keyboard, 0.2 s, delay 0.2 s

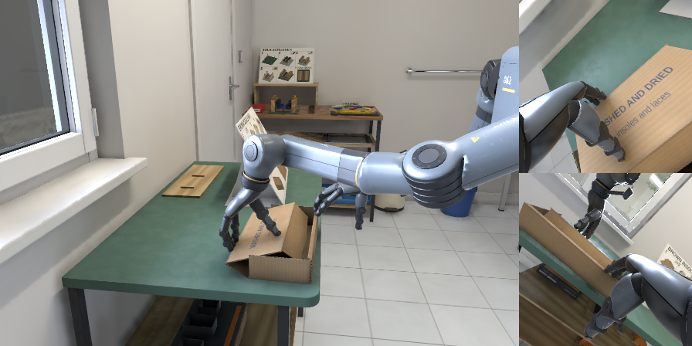R 209 437 1018, -35 93 6, -93 -35 8, 96, tips 17 -13 122, 29 103 124, 6 107 124, -18 107 121. L -14 428 891, 35 93 -6, 89 -35 -28, 96, tips 17 8 123, 29 -106 123, 6 -105 124, -17 -101 121. Base. Camera 489, 0 29 96, 100 1 0

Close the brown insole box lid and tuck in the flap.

R> x9 L> d9 r3 s2 i1 j4 x3 thumb 1 2 0 index 0 -2 0 middle 0 -1 1 ring 0 1 0
